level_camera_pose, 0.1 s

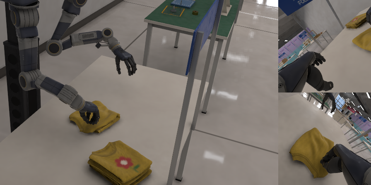R -135 1007 1428, 5 100 5, 69 -7 72, 0, tips 12 47 122, 21 49 125, 4 55 125, -13 58 122, -29 59 110. L 22 929 1812, 24 94 -24, -68 34 65, 72, tips 15 -3 124, 21 -90 126, 3 -90 125, -13 -91 121, -28 -92 108. Base. Camera 1051, 5 50 86, 99 -11 0
R466752607505600505569493572000t500500500i500500500m500500500r500500500l500500500 L506732703524594476432534565072t500500500i500500500m500500500r500500500l500500500 B500500500

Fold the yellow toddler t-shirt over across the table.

R466752606506600504579493561038t503472503i500523501m500521500r500516500l501518500 L506732703524594476432534565073m500501501
